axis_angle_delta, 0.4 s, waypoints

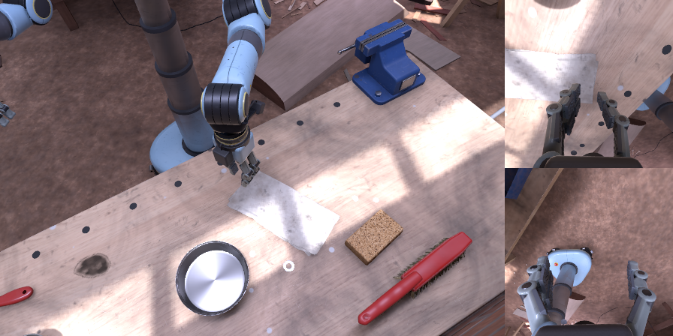R 515 -241 980, 0 0 -100, 0 -100 0, 104. L 516 454 957, 0 0 -100, -29 -96 0, 28. Camera 880 651 1626, -49 -22 -85, -28 96 -9

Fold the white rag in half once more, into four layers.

right position: 0.0 0.0 0.0
left position: 1.6 -0.3 -0.9; rotation: -0.01 0.00 1.00 28.6
